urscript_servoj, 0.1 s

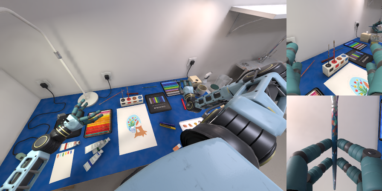R joints -1 97 -63 107 -48 -76 -19, 402 -601 243, 84 -55 0, 5 7 -100, 5, tips 19 -10 131, 19 11 131, -19 11 131, -19 -10 131. L joints 26 40 -46 94 142 -31 -8, 521 24 275, 38 -93 0, -93 -38 0, 112, tips 19 66 131, 19 -66 131, -19 -66 131, -19 66 131. Torso joints 763. Base. Head -34 49. Camera 117 -46 720, 54 -37 -75, -56 -83 0
servoj([-0.0204, 1.6855, -1.0909, 1.8705, -0.8374, -1.3224, -0.3335]) # right
rq_move(244) # right
set_thumb([0.019, -0.010, 0.131]) # right
set_index([0.019, 0.011, 0.131]) # right
set_middle([-0.019, 0.011, 0.131]) # right
set_ring([-0.019, -0.010, 0.131]) # right
servoj([0.4451, 0.6930, -0.8103, 1.6443, 2.4733, -0.5407, -0.1334]) # left
rq_move(0) # left
set_thumb([0.019, 0.066, 0.131]) # left
set_index([0.019, -0.066, 0.131]) # left
set_middle([-0.019, -0.066, 0.131]) # left
set_ring([-0.019, 0.066, 0.131]) # left
set_torso([0.763])
set_base([0.000, 0.000, 0.0000])
set_head([-0.5986, 0.8516])

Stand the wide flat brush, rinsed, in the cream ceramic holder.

servoj([-0.0167, 1.6717, -1.0750, 1.8853, -0.8384, -1.3226, -0.4523]) # right
rq_move(255) # right
set_thumb([0.019, -0.005, 0.130]) # right
set_index([0.019, 0.004, 0.129]) # right
set_middle([-0.019, 0.007, 0.129]) # right
set_ring([-0.019, -0.006, 0.129]) # right
set_base([0.000, 0.000, -0.0001])
